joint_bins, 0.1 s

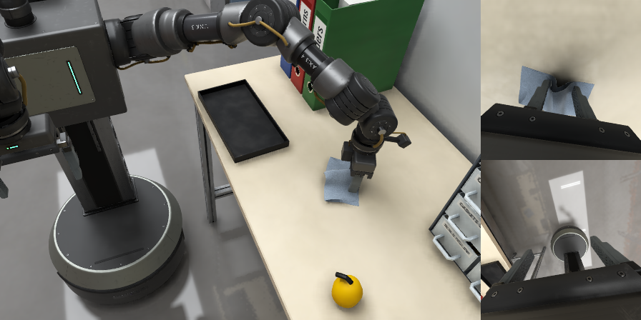R joints 149 -11 -135 78 -38 67 -172, 506 14 250, 0 0 -100, 0 -100 0, 110. L joints -57 138 6 56 -46 51 -14, 541 662 21, 0 0 -100, 87 -50 0, 45. Torso joints 590. Camera 1011 196 769, -62 22 -75, 34 94 0

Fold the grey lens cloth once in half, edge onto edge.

128 128 128 128 128 128 128 255 128 128 128 128 128 128 128 88 128
